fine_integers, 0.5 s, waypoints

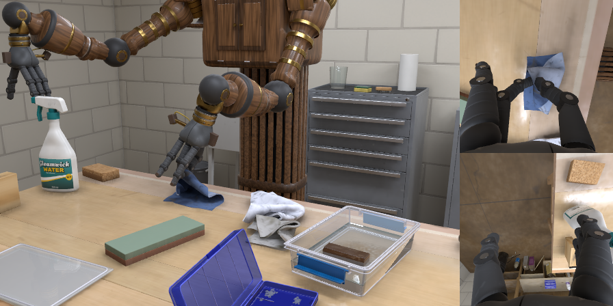R 661 -452 255, 0 0 -100, 0 100 0, 126, tips 0 -75 145, 23 74 147, 0 74 147, -23 74 147. L 605 89 81, 11 -34 -93, -99 -3 -10, 0, tips 0 6 145, 23 -83 144, 0 -10 146, -23 -78 145. Camera 1571 800 436, -83 -49 -25, -51 86 -1
66102,-45245,25547,-8,-31410,0,12610,0,-7530,14509,2303,7362,14674,0,7362,14674,-2303,7362,14674,60474,8931,8072,20817,-20665,4767,0,0,570,14506,2303,-8304,14366,0,-1034,14638,-2303,-7759,14512

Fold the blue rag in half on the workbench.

66104,-45254,25548,-25,-31409,-3,12610,0,-7528,14510,2303,7360,14675,0,7360,14675,-2303,7360,14675,61053,6441,7686,17913,-21425,5595,0,0,-310,14112,2303,-8831,13982,0,291,14052,-2303,-7713,14555
